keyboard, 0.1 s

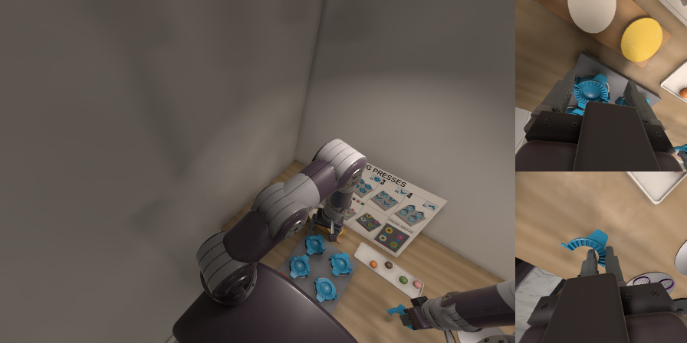R 481 794 61, 0 100 0, 99 0 11, 17. L 269 792 361, 0 100 0, 93 0 -37, 84. Base. Camera 880, 0 76 66, 100 0 0

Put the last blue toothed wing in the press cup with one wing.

R> a26 f1 w12 e1 x9 L> d2 w14 e8
